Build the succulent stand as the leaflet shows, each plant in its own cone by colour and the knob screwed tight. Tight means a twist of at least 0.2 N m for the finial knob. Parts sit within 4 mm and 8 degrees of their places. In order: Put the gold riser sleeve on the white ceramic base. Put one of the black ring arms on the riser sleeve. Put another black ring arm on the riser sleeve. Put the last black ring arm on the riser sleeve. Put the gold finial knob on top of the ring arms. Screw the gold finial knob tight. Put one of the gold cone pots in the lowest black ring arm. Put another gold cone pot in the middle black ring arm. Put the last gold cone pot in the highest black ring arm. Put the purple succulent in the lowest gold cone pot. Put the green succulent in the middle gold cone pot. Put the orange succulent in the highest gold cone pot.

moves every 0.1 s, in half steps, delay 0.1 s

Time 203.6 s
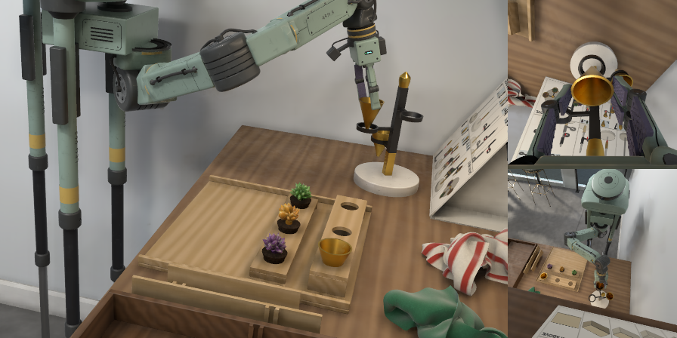C523 R579603609530595502491500600058e495575553

R504534498
R502530499
R499526498
R498520496
R499510498
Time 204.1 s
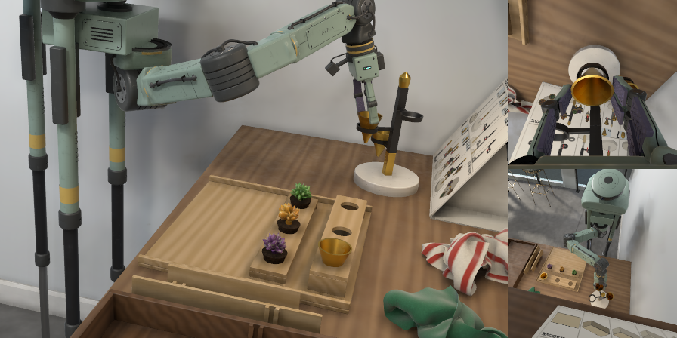C523 R579612609530595502491500600058e496580551

hold
hold
R500502500e496494500
R500504500
R502504499
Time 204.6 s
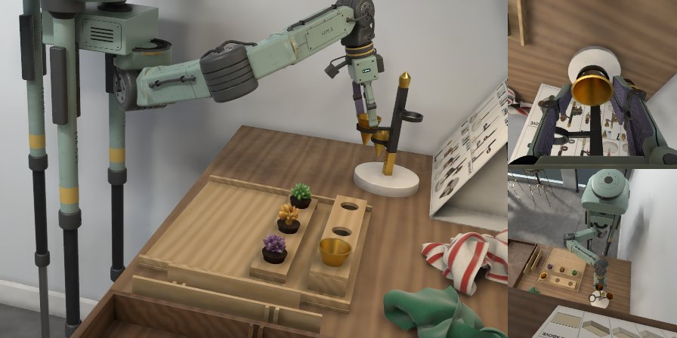C523 R579613609530595503491500600058e495580550

R502506499
R502506499
R502508499
R502508499
R502510499
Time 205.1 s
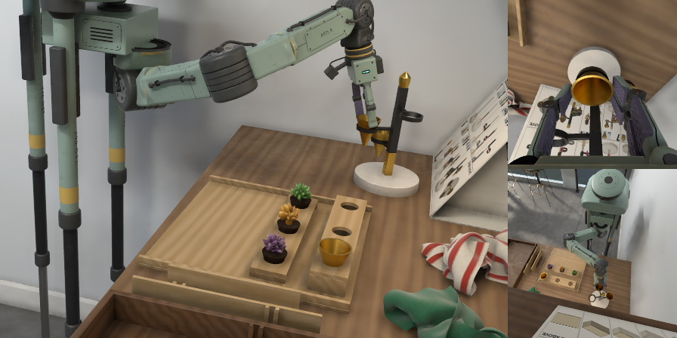C523 R579613609530595503491500600058e495580550

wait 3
R502508499
R502504499
R502500499
R502498499
hold
